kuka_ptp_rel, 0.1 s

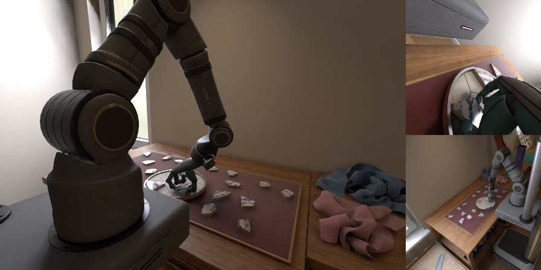R joints 0 29 -15 129 50 57 -159, 317 28 803, -1 1 -100, -25 97 1, 17, tips 14 19 90, 14 59 92, 5 38 53. Torso joints 526. Base. Camera -102 -285 1096, 84 49 -22, 50 -86 1

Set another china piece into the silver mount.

PTP_REL {A1 -0.08, A2 -0.04, A3 0.01, A4 -0.15, A5 -0.05, A6 0.10, A7 0.23}
GRIP(19.5)
SET_thumb({thumb_x 0.1, thumb_y -4.6, thumb_z 0.7})
SET_index({index_x -0.5, index_y 4.9, index_z 1.1})
